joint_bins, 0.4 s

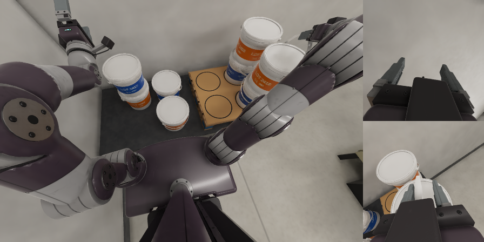R joints 63 28 -3 81 -126 -39 109, 426 -663 562, 74 -35 -58, -43 -90 0, 46. L joints 6 -16 28 118 0 -55 86, 527 236 675, 96 10 25, -24 -10 97, 94. Torso joints 545. Base. Camera -1 -13 897, 39 -8 -92, -19 -98 0

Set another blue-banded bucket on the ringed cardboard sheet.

138 145 114 92 105 100 157 125 128 128 128 128 128 128 128 255 128 128 128 128
